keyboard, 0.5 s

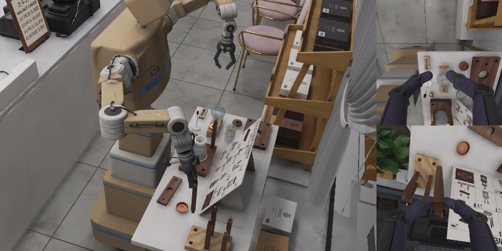R 89 1202 1044, 26 96 -2, 7 0 100, 11, tips 0 -15 144, 0 12 144. L 245 1202 1835, 0 100 0, 96 0 -27, 21, tips 0 19 146, 0 -19 147. Base. Camera 1483, 3 66 75, 100 -5 0

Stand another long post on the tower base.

R> d4 r18 w118 q19 x11 L> x1
